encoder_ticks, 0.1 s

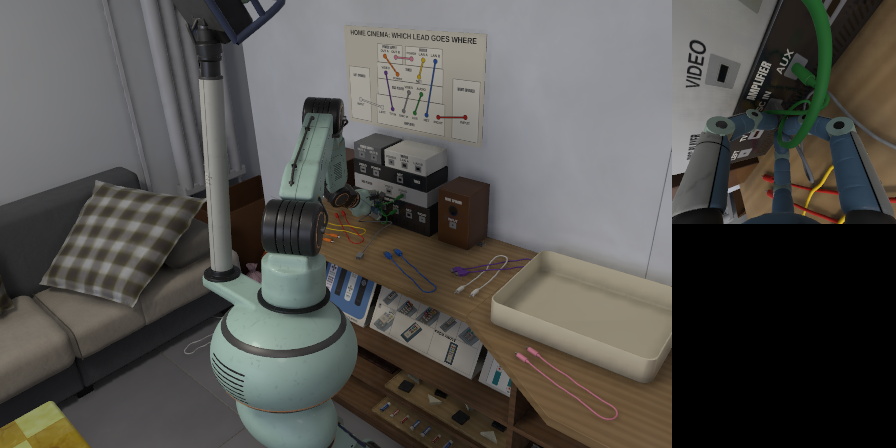R joints -35 56 92 -132 37 -24, 609 329 62, 81 7 -58, -58 0 -81, 6, tips 0 -17 140, 8 2 135, -7 1 135. Torso joints 277. Base. Camera -716 -866 923, 61 65 -45, 70 -71 -7
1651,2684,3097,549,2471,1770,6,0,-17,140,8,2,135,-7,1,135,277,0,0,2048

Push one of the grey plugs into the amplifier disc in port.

1658,2690,3080,552,2463,1761,0,0,-17,140,-2,-1,129,3,-1,129,277,0,0,2048
